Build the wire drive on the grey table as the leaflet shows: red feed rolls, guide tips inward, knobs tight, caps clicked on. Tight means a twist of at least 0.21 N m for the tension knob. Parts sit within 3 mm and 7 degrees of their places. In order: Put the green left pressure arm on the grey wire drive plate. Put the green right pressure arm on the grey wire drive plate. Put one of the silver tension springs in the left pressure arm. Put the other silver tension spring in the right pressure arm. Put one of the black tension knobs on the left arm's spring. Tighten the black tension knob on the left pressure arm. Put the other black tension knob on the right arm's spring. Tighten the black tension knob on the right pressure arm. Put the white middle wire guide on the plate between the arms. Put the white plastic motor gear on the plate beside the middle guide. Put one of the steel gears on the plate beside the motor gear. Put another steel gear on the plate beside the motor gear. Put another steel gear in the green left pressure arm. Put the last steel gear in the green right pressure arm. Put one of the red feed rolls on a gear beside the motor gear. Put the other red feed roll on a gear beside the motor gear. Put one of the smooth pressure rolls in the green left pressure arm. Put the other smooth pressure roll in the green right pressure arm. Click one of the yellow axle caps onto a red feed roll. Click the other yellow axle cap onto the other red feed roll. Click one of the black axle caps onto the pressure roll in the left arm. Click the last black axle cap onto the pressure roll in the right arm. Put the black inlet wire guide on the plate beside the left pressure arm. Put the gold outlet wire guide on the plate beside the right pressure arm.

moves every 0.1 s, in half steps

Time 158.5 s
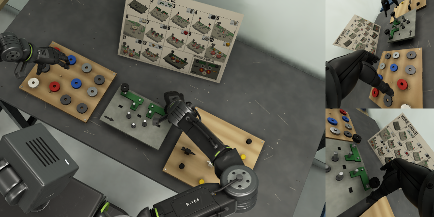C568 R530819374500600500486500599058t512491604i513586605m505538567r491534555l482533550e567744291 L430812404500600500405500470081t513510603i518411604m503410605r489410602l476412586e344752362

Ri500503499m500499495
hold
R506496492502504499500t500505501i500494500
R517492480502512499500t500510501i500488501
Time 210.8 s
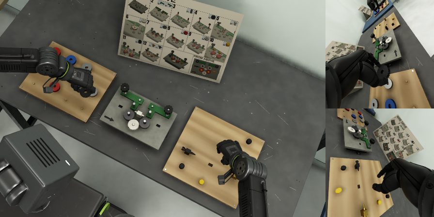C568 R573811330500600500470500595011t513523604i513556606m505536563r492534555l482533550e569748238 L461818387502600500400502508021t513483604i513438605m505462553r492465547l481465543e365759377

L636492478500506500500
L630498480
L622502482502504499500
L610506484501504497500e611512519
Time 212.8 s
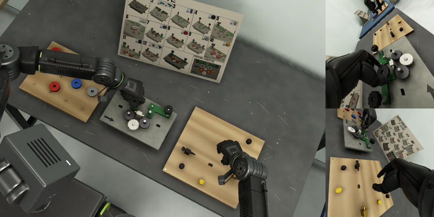C568 R573811330500600500470500595011t513523604i513556606m505536563r492534555l482533550e568748238 L500824382503600500401503516021t513483604i513438605m505462553r491464547l481465543e403767385

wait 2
L495500497
L495504497498500501500
L495508497
L496510499
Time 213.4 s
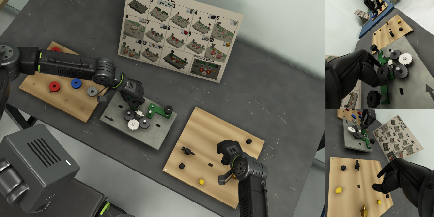C568 R573811330500600500470500595011t513523604i513556606m505536563r492534555l482533550e568748238 L500825381503600499401503516021t513483604i513438605m505462553r491464547l481465543e403767385

L497512499
L497512499
L497512499
L497512499
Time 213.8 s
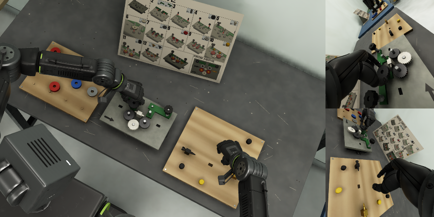C568 R573811330500600500470500595011t513523604i513556606m505536563r492534555l482533550e568748238 L500827381503600499401503516020t513483604i513438605m505462553r491464547l481465543e403768385

L497514499
L497514499
L497512499
L496512499
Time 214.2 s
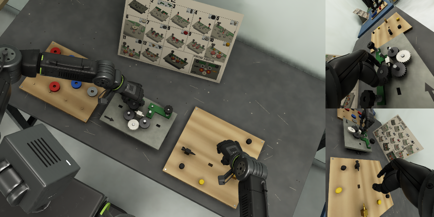C568 R573811330500600500470500595011t513523604i513556606m505536563r492534555l482533550e568748238 L500829381503600499401503516020t513483604i513438605m505462553r491464547l481465543e404770385

L496512499t501488498i501514497
L496512499
L497512499
L497512499
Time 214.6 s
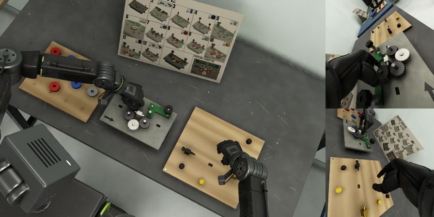C568 R573811330500600500470500595011t513523604i513556606m505536563r492534555l482533550e568748238 L500832381503600499401503516021t513483604i512438605m505462553r491464547l481465543e404771384

L497512499
L497512499
L497510499
hold
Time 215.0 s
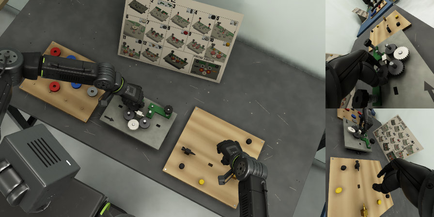C568 R573811330500600500470500595011t513523604i513556606m505536563r492534555l482533550e568748238 L500834381503600499401503516021t513483604i512438605m505462553r491464547l481465543e404772384

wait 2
Lt500494499i501507499
Lt501500500i500501500
Lt500501500i500499500
L496500499t500501500i500498500
Lt500502500i500498500
Lt500503500i500498500
Lt500503500i500497500
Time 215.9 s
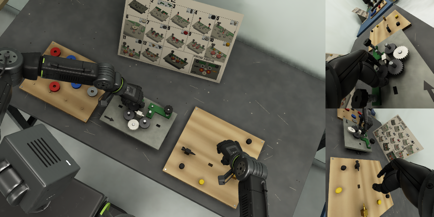C568 R573811330500600500470500595011t513523604i513556606m505536563r492534555l482533550e568748238 L500834381503600499401503516025t513486604i512435605m505462553r491464547l481465543e404772384

Lm500500501r500500501l500500501
Li501499500m500501504r500500503l500502502
Lm500502506r500501503l501503503
L497490499m500501506r500501505l501501503
L497472499m500500505l500500503e504480507
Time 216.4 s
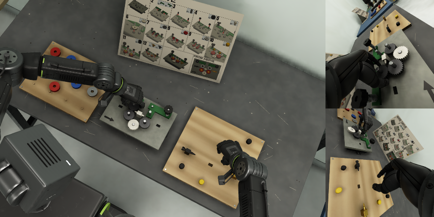C568 R573811330500600500470500595011t513523604i513556606m505536563r492534555l482533550e568748238 L500834381503600499401503516027t513488604i512433605m505464559r491465551l482467546e404772384

L492444501t500503500i500497500l500500503
L479418507500498500500r500500502l500500501
L454412519500496500500i500498500m500500501l501500501
L423426535l501500501
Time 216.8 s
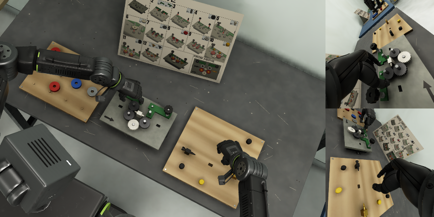C568 R573811330500600500470500595011t513523604i513556606m505536563r492534555l482533550e568748238 L497823383503600499401503515031t513491604i512430605m505464562r491466554l482467548e400766386

L397448547500496500500r500500501
L381470554l500500501
L375484556500496500500
L374494559r500501501e400484475
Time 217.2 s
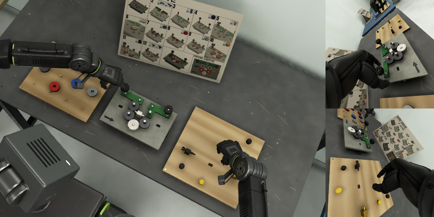C568 R573811330500600500470500595011t513523604i513556606m505536563r492534555l482533550e568748238 L480816391503600500401503513031t513491604i512430605m505464562r491466555l482467550e383762384

L374500559501496502500e407486471
L374504559e412486467
L374506559498496501500e417488463
L374508559498496501500
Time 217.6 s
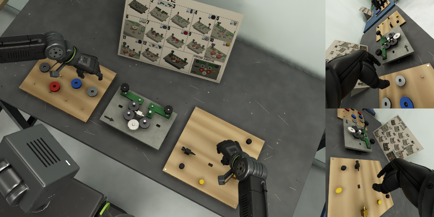C568 R573811330500600500470500595011t513523604i513556606m505536563r492534555l482533550e568748238 L460816401503600500401503511031t513491604i512430605m505464562r491466556l482467550e368760379

L374512559
L373514557500496500500
L375520556
L377524556501496502500
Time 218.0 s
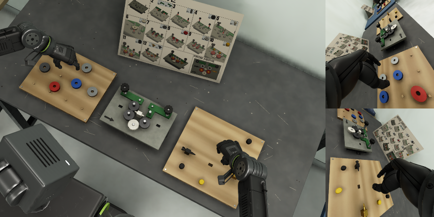C568 R573811330500600500470500595011t513523604i513556606m505536563r492534555l482533550e568748238 L439819411503600500400503508031t513491604i512430605m505464562r491466556l482467550e357759372

L387532553501496502500
L396538548501496502500
L412544540500496500500
L427550534502496499500
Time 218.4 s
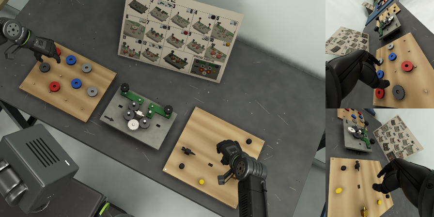C568 R573811330500600500470500595011t513523604i513556606m505536563r492534555l482533550e568748238 L421825419503600499400503506031t513491604i512430605m505464562r491466556l482467550e352760369

L447552525502496499500
L465552515503496501500
L481544506501496502500e510510505
L490536501
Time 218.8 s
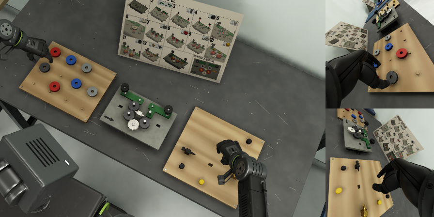C568 R573811330500600500470500595011t513523604i513556606m505536563r492534555l482533550e569748238 L414833423503600500400503504031t513491604i512430605m505464562r491466556l482467550e353763368

L496524499
L497516499
hold
L499504498
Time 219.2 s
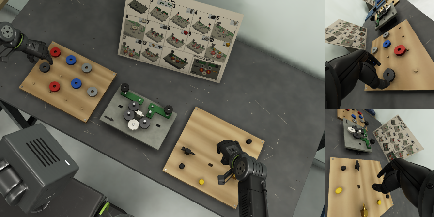C568 R573811330500600500470500595011t513523604i513556606m505536563r492534555l482533550e569748238 L414837423503600500400503504031t513491604i512430605m505464562r491466556l482467550e354763369

hold
hold
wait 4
L501498497
hold
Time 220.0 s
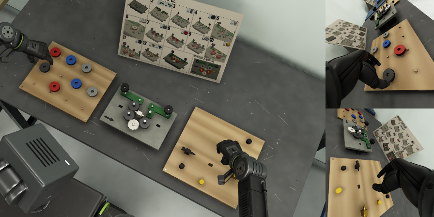C568 R573811330500600500470500595011t513523604i513556606m505536563r492534555l482533550e569748238 L414837423503600500400503504031t513491604i512430605m505464562r491466556l482467550e354764369

hold
hold
L499510498
L499522498
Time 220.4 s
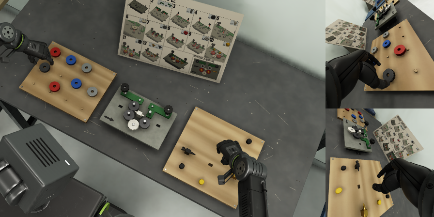C568 R573811330500600500470500595011t513523604i513556606m505536563r492534555l482533550e569748238 L414838423503600500400503503031t513491604i512430605m505464562r491466556l482467550e354764369

L499532498
L499536498
L497532499
L499522498
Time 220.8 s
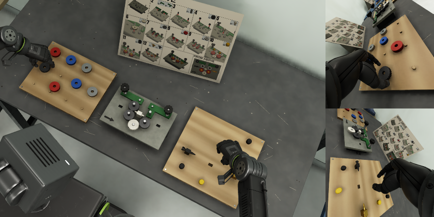C568 R573811330500600500470500595011t513523604i513556606m505536563r492534555l482533550e569748238 L414844423503600500400503504031t513491604i512430605m505464562r491466556l482467550e356767370

L499512498
hold
hold
Lt500497500i500503500
Lt500491500i500508500
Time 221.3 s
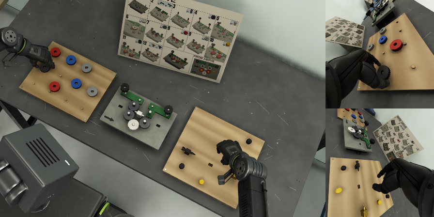C568 R573811330500600500470500595011t513523604i513556606m505536563r492534555l482533550e569748238 L414845423503600500400503504029t513490604i512432605m505464562r491466556l482467550e357767370

Lt500498500i500503500
Lt500494499i501506499m500500499r500500499
Lt500489498i501510498m500500498r500500497l501500498
Lt501486498i502513498m500500497
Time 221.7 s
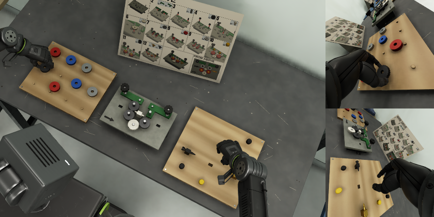C568 R573811330500600500470500595011t513523604i513556606m505536563r492534555l482533550e569748238 L414845423503600500400503504021t513484604i513438605m505464561r491466554l482467549e357767370

Li501512498m500500497r500500497l501500498
Lt501487498i501513498m500500497l501500498
Lm500500497r500500498
Lr500500498l500500498
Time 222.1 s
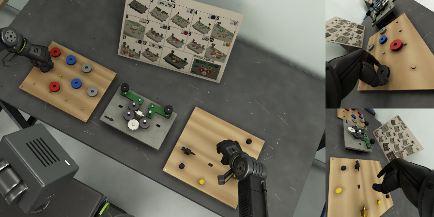C568 R573811330500600500470500595011t513523604i513556606m505536563r492534555l482533550e569748238 L414845423503600500400503504020t513484604i513438605m505464556r492467551l482467546e357767370

Lm500500497r500500498l500500498
hold
Lm500500498r500499498l500499498
L499490498
L499472498
